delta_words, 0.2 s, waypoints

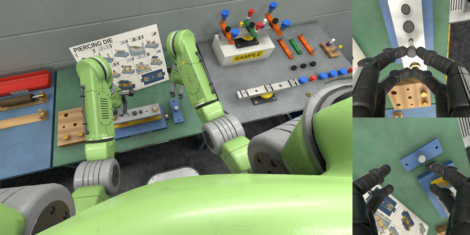R 17 647 417, 0 100 0, -27 0 -96, 61, tips 19 -38 146, 18 39 147, -18 39 147, -18 -39 147. L -243 654 314, 0 100 -2, 6 -2 -100, 11, tips 18 14 146, 18 -13 146, -18 -7 143, -18 6 143. Base. Head -13 67. Camera 836, 0 92 39, 100 0 0

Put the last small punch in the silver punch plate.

R right 0 tipaway 0 open 1t500500500i500501500m500501500r500499500 L down 9 tipaway 0 close 11t500491496i500513495m500505498r500495498 E500500
